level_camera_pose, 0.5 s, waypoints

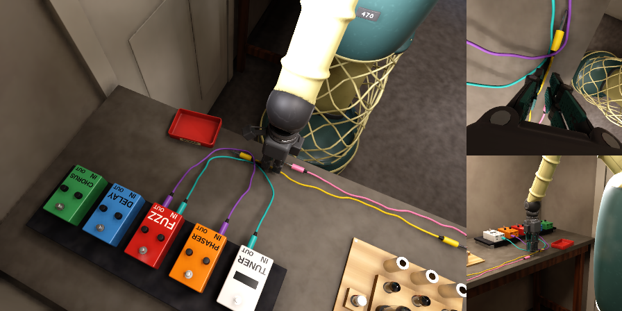R 110 670 326, 0 100 0, 42 0 91, 15. Camera 1575, 1 89 45, 100 -1 0
R528667331500600500542500591015

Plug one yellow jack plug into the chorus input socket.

R529670331500600500541500591012
